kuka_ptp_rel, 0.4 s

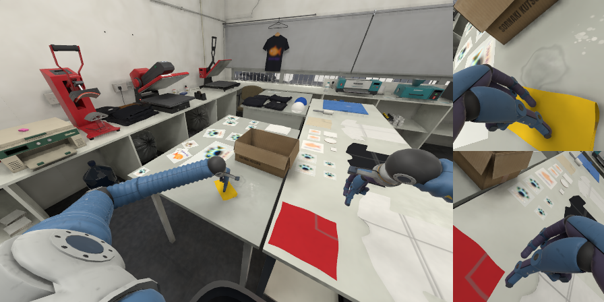R joints 86 54 -84 125 -120 76 -109, 619 -160 203, -9 9 -99, 99 9 -8, 17, tips 17 18 144, 15 67 142, 6 33 80, -9 31 70. L joints 27 57 -37 123 32 -84 62, 605 351 17, -4 -1 -100, -97 -25 4, 19, tips 15 -17 145, 15 -67 142, 6 -33 80, -9 -31 71. Torso joints 421. Camera 77 44 650, 73 41 -54, 49 -87 -1

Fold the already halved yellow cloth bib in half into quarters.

R: PTP_REL {A1 0.01, A2 0.02, A3 0.01, A4 -0.03, A5 0.03, A6 -0.01, A7 -0.05}
R: GRIP(18.4)
L: PTP_REL {A1 -6.32, A2 11.60, A3 2.19, A4 3.32, A5 9.26, A6 16.40, A7 -12.49}
L: GRIP(21.2)
